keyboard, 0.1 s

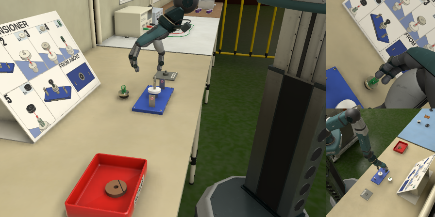R -41 305 888, 0 100 0, -100 0 -9, 57, tips 15 11 124, 24 82 125, 7 82 125. Base. Camera 424, 1 46 89, 100 -3 0

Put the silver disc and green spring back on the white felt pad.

> a20 f4 w3
